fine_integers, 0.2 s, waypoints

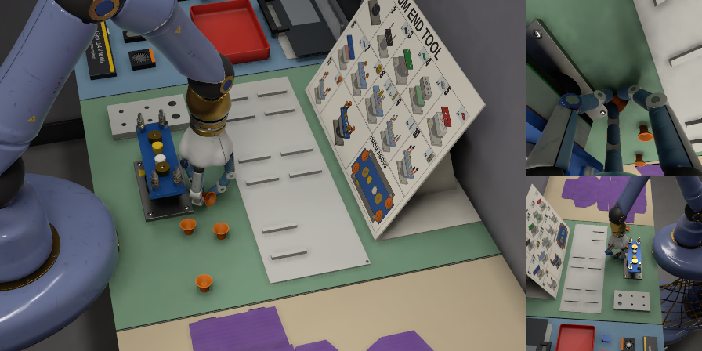R 394 85 17, -10 0 -100, 46 -89 -5, 11, tips 0 -11 145, 13 6 146, -14 6 146. Base. Camera 162 -987 1092, 22 69 -69, 95 -31 0
39411,8479,1672,-30257,-7371,1440,1077,0,-1064,14502,1306,595,14642,-1373,641,14603,0,0,0

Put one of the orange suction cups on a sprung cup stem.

39412,8478,1671,-30256,-7370,1440,0,0,-915,14452,652,392,14396,-791,478,14395,7,-11,0
